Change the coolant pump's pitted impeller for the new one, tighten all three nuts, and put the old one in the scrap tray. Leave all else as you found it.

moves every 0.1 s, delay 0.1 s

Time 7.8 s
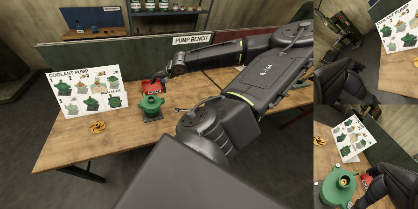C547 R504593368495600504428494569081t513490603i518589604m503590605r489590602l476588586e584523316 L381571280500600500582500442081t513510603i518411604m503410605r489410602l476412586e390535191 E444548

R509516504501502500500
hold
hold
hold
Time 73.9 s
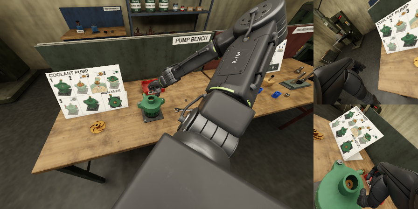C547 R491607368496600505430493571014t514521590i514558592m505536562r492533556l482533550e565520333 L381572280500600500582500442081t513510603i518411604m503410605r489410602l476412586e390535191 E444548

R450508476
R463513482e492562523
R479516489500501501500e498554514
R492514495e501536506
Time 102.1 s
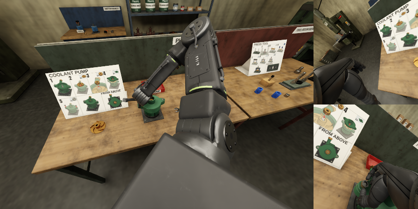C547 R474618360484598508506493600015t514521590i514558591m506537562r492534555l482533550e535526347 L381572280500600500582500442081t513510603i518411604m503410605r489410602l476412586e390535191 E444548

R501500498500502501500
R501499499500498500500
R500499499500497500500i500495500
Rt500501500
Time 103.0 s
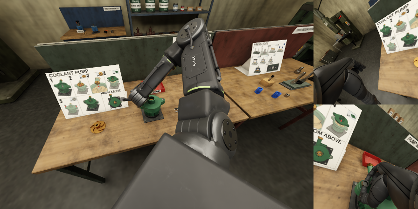C547 R474618360484598509514493599006t515526590i515552591m506537561r492534554l482533550e533527347 L381572280500600500582500442081t513510603i518411604m503410605r489410602l476412586e390535191 E444548

R500499499500495499500t501508497i502490496m500500497l501500498
R500498499500476497500r500500498l500500498
R500498500501456495500i501491496m500500497r500500498l500500498e535495493
R499499500502442494500r500500498l500500498e539490489
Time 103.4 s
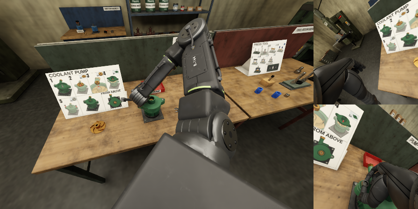C547 R474618360484598508506493600005t515526590i516551592m506537558r492534552l483533547e535527347 L381572280500600500582500442081t513510603i518411604m503410605r489410602l476412586e391535191 E444548

R499498500503436494500m500500497r500500498
R499498499504434494500r500500498l500501498e520482488
R498498499505434494500t501507497m500500498r500501498
R498498499506434495500
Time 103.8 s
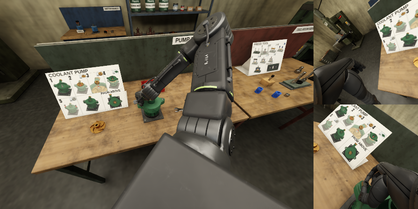C547 R473617360488599500439493579005t514526590i515550591m506537555r492534550l482533545e546523343 L381571280500600500582500442081t513510603i518411604m503410605r489410602l476412586e390535191 E444548

R499497498507434497500m500501498r500501499l500501499
R499497498508434498500
R499497497508434500500
R499498497507434501500i501493496r500501499l500501499
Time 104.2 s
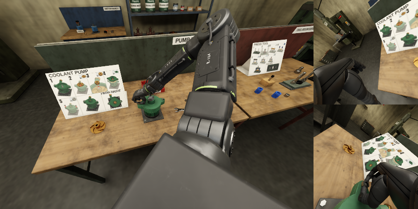C547 R473618360493600501401493513006t515525590i515550592m506538553r492535548l482535544e548522342 L381572280500600500582500442081t513510603i518411604m503410605r489410602l476412586e390535191 E444548

R500498497507434502500
R500498497506435503500
R500498497505435505500
R500499496504435506500
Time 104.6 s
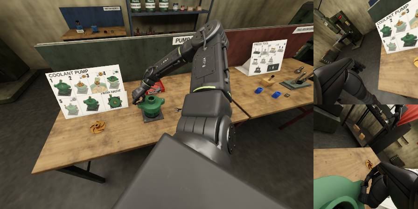C548 R473617359489599504421494439006t515525590i515550592m506538553r492535547l482536543e544529346 L381572280500600500582500442081t513510603i518411604m503410605r489410602l476412586e390535191 E444548

R500499496502439506500
R500499496501457504500
R500499497500477502500t500506498i501495498
Rt500502499i500499499
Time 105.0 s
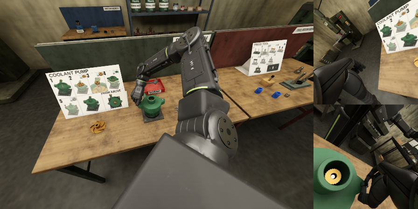C547 R473617359482598497479493403006t515525590i515550591m506538553r492536547l482536543e532533349 L381572280500600500582500442081t513510603i518411604m503410605r489410602l476412586e391535191 E444548

R500499498500499500500t500499500i500501500
R500499498500502500500t500498500i500501500
R500499498500508500500t500498500i500502500
R500499498500526498500t500497500i500503500
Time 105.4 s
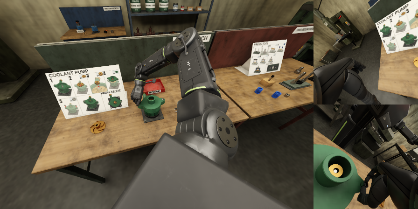C547 R473617359482598496484493401009t515524590i515552592m506538553r492536547l482536543e531533349 L381572280500600500582500442081t513510603i518411604m503410605r489410602l476412586e390535191 E444548

R500499499499545495500t499495501i499506500m500499502r500500501l500500501
R501499500497559494500t499495500m500499505l500499502
R502498500495565495500t499498500i499504500m500498506r500499505l501498505
R501498500494566496500t500501500m500499506r500499504l500499503
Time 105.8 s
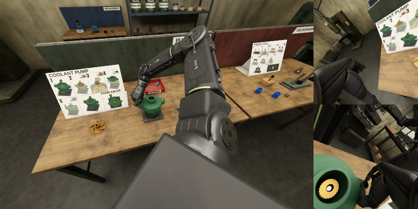C547 R473618359487599502438494422016t515518591i514557592m506537556r492535548l481535544e543531347 L381572280500600500582500442081t513510603i518411604m503410605r489410602l476412586e390535191 E444548

R501499499494566497500t500502500m499500505l501499504
R501499499493566498500r500500502l500499503
R502499499493567500500
R503499500493567501500r500500502
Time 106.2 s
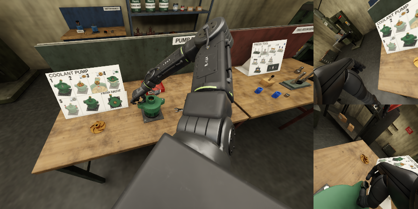C547 R472618360493600502402493479015t514520591i514558592m505536561r492534552l482533548e547525344 L381572280500600500582500442081t513510603i518411604m503410605r489410602l476412586e390535191 E444548

R504500500494567502500
R504500499494566503500r500500502e489495501
R504500498495566504500e486503505
R503499497496566505500e482511510
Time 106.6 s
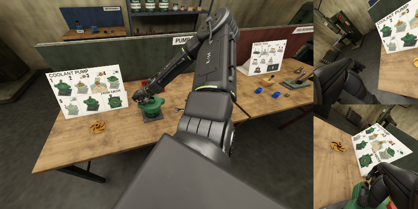C547 R473618360491600500417493555015t514520591i514559592m505536562r492534554l482533550e547521342 L381572280500600500582500442081t513510603i518411604m503410605r489410602l476412586e390535191 E444548

R503499497497566506500r500499501e474517513
R503499497498566506500m500500501e462516513
R502500496499561506500
R500500496500542504500
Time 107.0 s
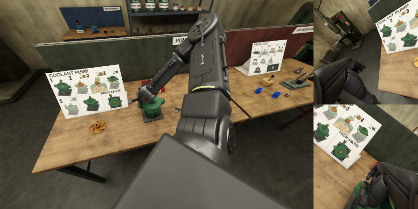C547 R474617360485599504480493598015t514520591i514559592m505536562r492534556l482533550e540525345 L381572280500600500582500442081t513510603i518411604m503410605r489410602l476412586e390535191 E444548

Rt500503500i501496500
R500500498500506501500t500505500i501495500
R501500499500499500500i501495500
Ri500495500
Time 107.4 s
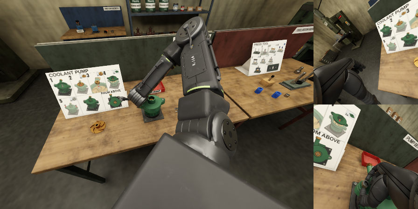C547 R475617360484598510517493598011t514522591i515556592m505536562r492533556l482533550e532526347 L381571280500600500582500442081t513510603i518411604m503410605r489410602l476412586e391535191 E444548

R500499499500497500500i500495500
Rt500502500i500499500
Rt500499499i500498498r500500499
Rt500502498i501495497m500500498r500500498l500500499
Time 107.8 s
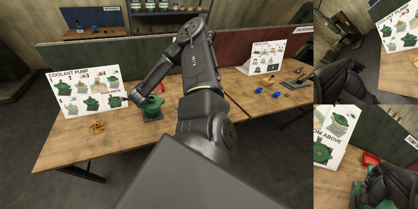C547 R474617360484598509514493599007t514525591i515553593m505536562r492533556l482533550e532527347 L381571280500600500582500442081t513510603i518411604m503410605r489410602l476412586e390535191 E444548

Rt501506497i502491496m500500497r500500497l501500498
Rt501506497i502491496
Rt501507497i502491496m500500497r500500497l501500498
R500499499501487499500i501491496l500500498
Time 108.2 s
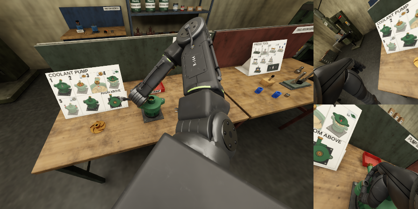C547 R474617360484598509514493599005t515526590i516551591m505536560r492533553l483533548e533527347 L381571280500600500582500442081t513510603i518411604m503410605r489410602l476412586e390535191 E444548

R500499500501466496500m501500497r500500498e527496496
R499498500501448494500r500500498l500500498e537491491
R499498499502438493500m500500497r500500498e535485488
R499498499504435494500
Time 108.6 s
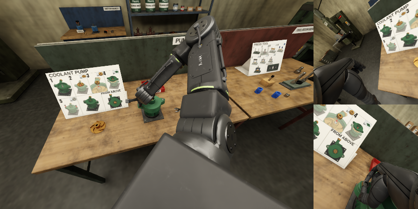C547 R474618360486599503474493596005t515526590i515550591m506536557r492533550l482533546e540526346 L381571280500600500582500442081t513510603i518411604m503410605r489410602l476412586e390535191 E444548

R499498499505434494500m500500498r499501498l500501498
R499498498506434495500
R499498498506434496500m500501498
R499498498507434497500
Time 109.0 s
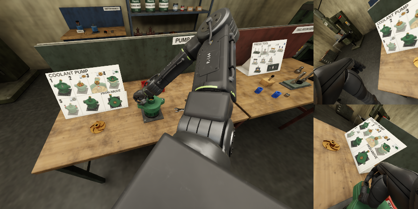C547 R473617360491600500414492550005t514526590i515550592m506536554r491534548l482534544e547521342 L381571280500600500582500442081t513510603i518411604m503410605r489410602l476412586e390535191 E444548

R499498498507434498500r500501499l500501499e499514506
R499498497507434500500
R500499497507434501500
R500499497507434503500
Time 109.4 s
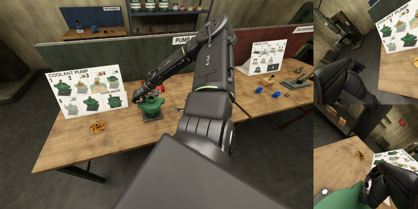C547 R473617360492600503404493474006t515525590i515550592m505537553r492535547l482535543e548524343 L381571280500600500582500442081t513510603i518411604m503410605r489410602l476412586e390535191 E444548

R500499497506435504500
R500499496504435505500
R500499496503435506500
R500499496501447506500
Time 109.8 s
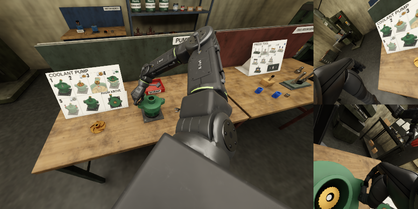C547 R473617359486599502449494414006t515526590i515550592m505537553r492535547l482535543e541532347 L381571280500600500582500442081t513510603i518411604m503410605r489410602l476412586e390535191 E444548

R500499497500467504500r500501500
Rt500504499i501496499
R500499497500497500500t499500500i500500501r500499500
Rt500499500i500501500r500499500
